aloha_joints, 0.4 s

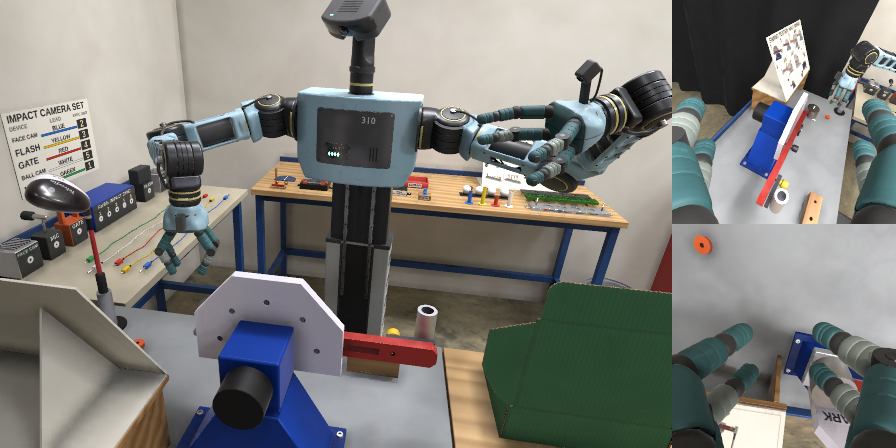R joints 66 55 -64 101 75 -96 -65, 497 -263 1071, 7 0 -100, -30 95 -2, 43, tips 18 -30 130, 19 29 130, -19 29 130, -19 -29 131. L joints 65 64 -27 79 129 -81 54, 541 303 1379, 39 -87 -30, -87 -45 19, 112, tips 18 66 131, 19 -66 131, -19 -66 131, -19 66 131. Torso joints 823. Base. Camera 1203 191 1513, -90 -19 -39, -22 97 4
[1.129, 1.122, -0.475, 1.381, 2.251, -1.406, 0.937, 1.00, 0.018, 0.066, 0.131, 0.019, -0.066, 0.131, -0.019, -0.066, 0.131, -0.019, 0.066, 0.131, 1.155, 0.956, -1.109, 1.767, 1.315, -1.676, -1.143, 0.38, 0.018, -0.030, 0.130, 0.019, 0.029, 0.130, -0.019, 0.029, 0.130, -0.019, -0.029, 0.131, 0.823, 0.000, 0.000, 0.000]

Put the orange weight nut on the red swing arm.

[1.130, 1.120, -0.476, 1.380, 2.249, -1.405, 0.938, 1.00, 0.018, 0.066, 0.131, 0.019, -0.066, 0.130, -0.019, -0.067, 0.131, -0.019, 0.066, 0.131, 0.971, 1.197, -1.177, 1.839, 1.261, -1.415, -1.067, 0.42, 0.018, -0.032, 0.130, 0.019, 0.032, 0.131, -0.019, 0.032, 0.131, -0.019, -0.032, 0.131, 0.823, 0.000, 0.000, 0.000]
